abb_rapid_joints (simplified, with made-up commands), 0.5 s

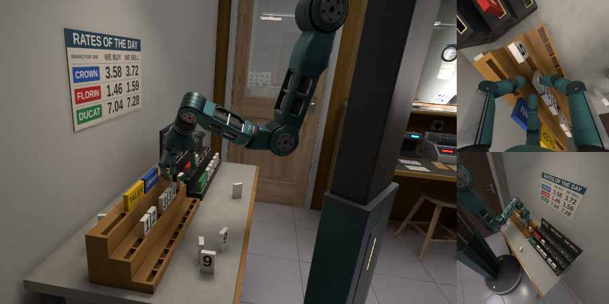R joints -55 5 109 -43 -96 -110, 352 249 145, 12 7 -99, -90 42 -8, 34, tips 0 -25 152, 22 13 153, -22 13 152. Torso joints 844. Base. Camera -324 753 503, 64 -70 -31, -72 -69 7
MoveAbsJ [-55.4,5.2,109.4,-42.8,-96.2,-109.6], v10, fine, tool0;
g_MoveTo 33.7;
Set_thumb [0.0,-24.6,152.2];
Set_index [21.9,12.6,152.5];
Set_middle [-22.2,12.8,152.4];
Set_torso [843.5];
Set_base [0.0,0.0,0.0];

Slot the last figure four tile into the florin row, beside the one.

MoveAbsJ [-57.6,5.7,102.1,-42.6,-93.0,-102.9], v80, fine, tool0;
Set_thumb [0.0,-24.8,152.2];
Set_index [22.2,12.3,152.5];
Set_middle [-22.3,12.3,152.5];
Set_base [-0.1,0.0,0.0];
